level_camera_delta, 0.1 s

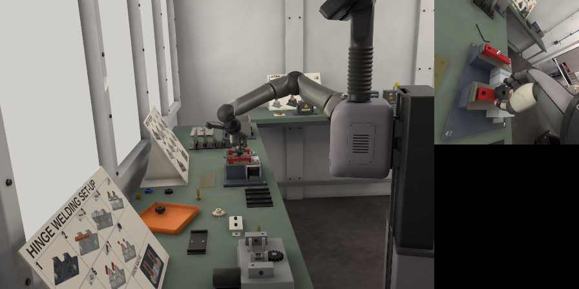R 63 435 1530, 0 100 0, 56 0 83, 24, tips 12 20 104, 21 57 105, 5 56 105, -9 36 47. Base. Camera 1403, -1 25 97, 100 5 0

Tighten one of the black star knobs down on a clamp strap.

R498500500500498500486t502512497i499494499m499495498r500500501 B500500500
